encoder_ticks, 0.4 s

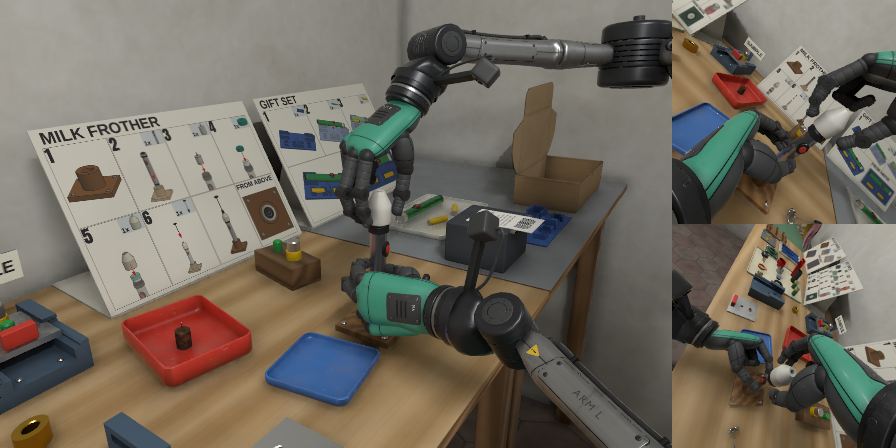R joints 90 29 -82 89 91 -58 -13, 528 29 173, 0 -1 -100, 33 94 -1, 40, tips 15 19 125, 24 75 126, 7 74 126, -10 40 66, -22 39 59. L joints 2 18 -30 111 -41 -26 139, 528 37 89, 63 -75 -18, -77 -64 0, 17, tips 15 -29 124, 24 -60 126, 6 -61 126, -10 -43 56, -22 -41 51. Torso joints 241. Base. Camera 196 570 383, 56 -75 -34, -81 -59 -2
3071,2380,1114,3060,3089,1383,1895,40,15,19,125,24,75,126,7,74,126,-10,40,66,-22,39,59,2073,2255,1707,3316,1577,1748,3624,17,15,-29,124,24,-60,126,6,-61,126,-10,-43,56,-22,-41,51,241,0,0,2048

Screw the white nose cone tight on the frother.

3053,2220,1180,2748,3320,1113,1252,41,15,18,125,24,75,126,7,74,126,-10,40,66,-21,39,59,2072,2253,1708,3314,1574,1751,3626,1,18,-49,118,21,-46,121,6,-56,124,-11,-43,56,-21,-41,51,241,0,0,2048
